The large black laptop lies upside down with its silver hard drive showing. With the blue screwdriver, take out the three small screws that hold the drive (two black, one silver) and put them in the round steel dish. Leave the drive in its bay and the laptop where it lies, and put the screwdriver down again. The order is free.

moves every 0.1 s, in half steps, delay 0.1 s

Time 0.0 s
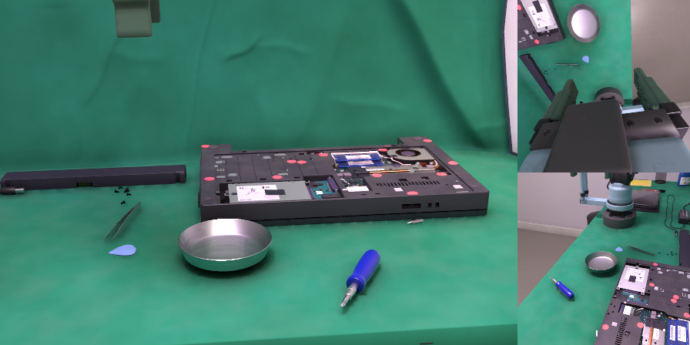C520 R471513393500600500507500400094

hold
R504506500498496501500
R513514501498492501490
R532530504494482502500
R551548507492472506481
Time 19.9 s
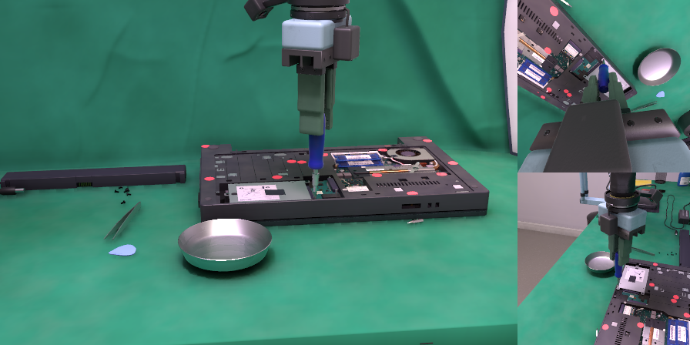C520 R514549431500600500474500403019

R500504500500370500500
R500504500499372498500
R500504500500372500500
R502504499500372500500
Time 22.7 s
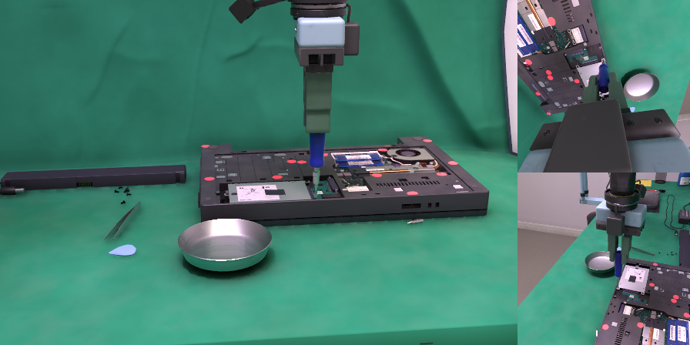C520 R515548431500600500478500402019

R500500500500626500500
R500500500500628500500
R500500500500628500500
R501500502502628499500
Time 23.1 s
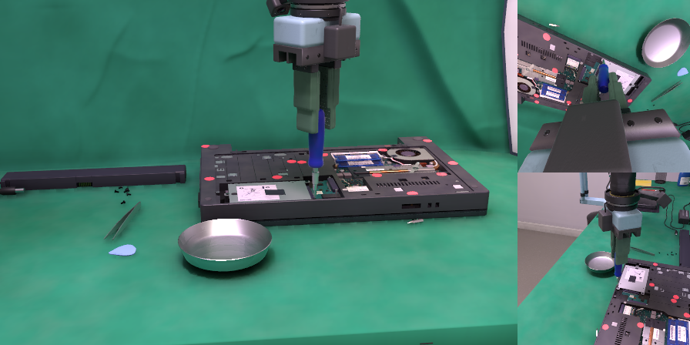C520 R514548431500600500411500455019

R501498502500626500500
R500498500500624500500
R500500500500618500500
R500502500500578500500
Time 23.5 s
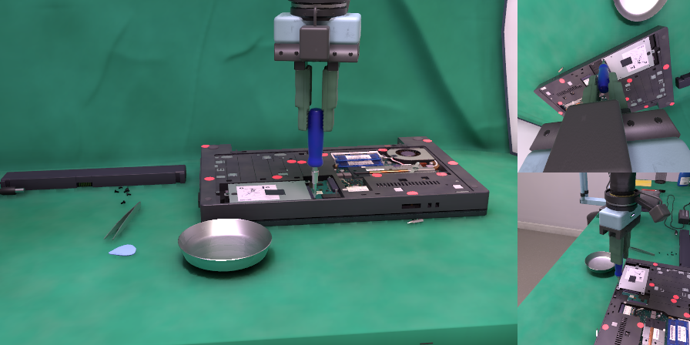C520 R514548431500600500408500539019

R500504500
R500506500500506500500
R500506500
R500504500
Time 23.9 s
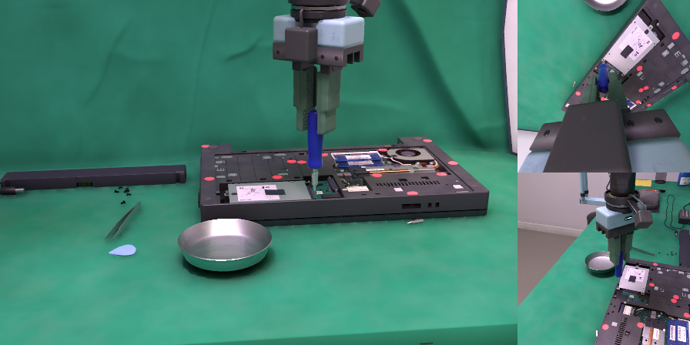C520 R514549431500600500420500561019

hold
hold
R500504500500452500500
R500504500500402500500
R500504500500374500500
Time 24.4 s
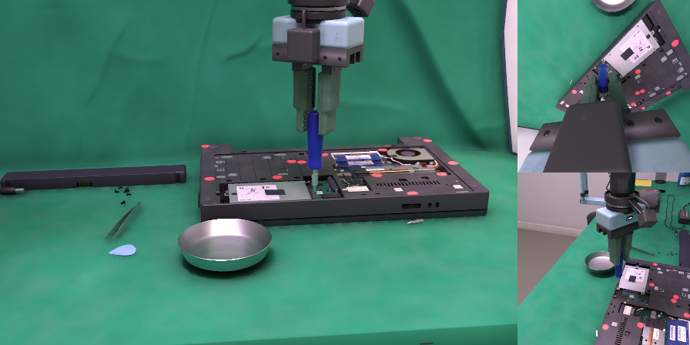C520 R514549431500600500406500534019

R500504500500372500500
R500504500500372500500
R500504500500370500500
R500504500500372500500
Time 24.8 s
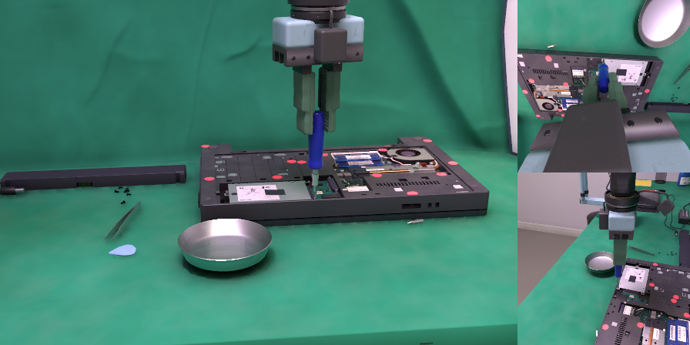C520 R514549431500600500414500449019

R502504499500370500500
R502504499500370500500
R502504499500372500500
R500504500500372500500
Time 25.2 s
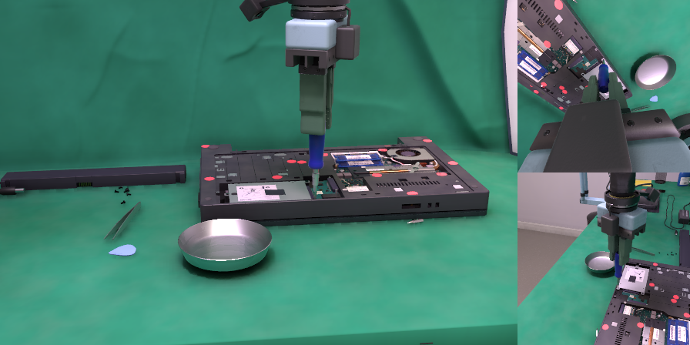C520 R515549431500600500485500401019

R500504500499372498500
R500504500499372498500
R502504499500370500500
R503504501500370500500
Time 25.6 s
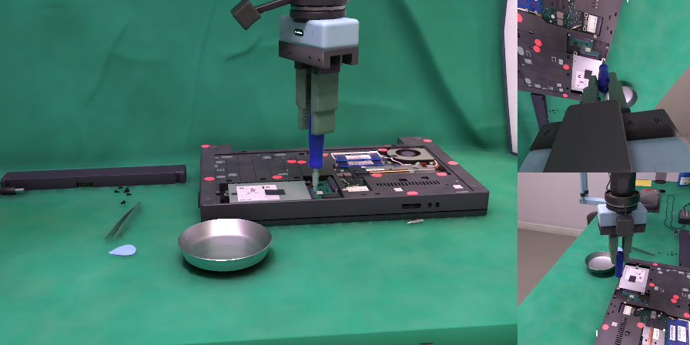C520 R515549431500600500567500426019

R501504502500372500500
R501504502499372498500
R500504500502370499500
R500504500502372499500
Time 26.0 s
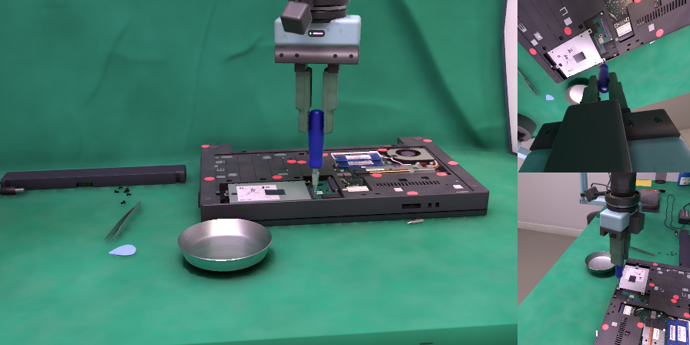C520 R515549431500600500600500504019

R500504500500370500500
R501504502499370498500
R501504502500380500500
R500500500500420500500
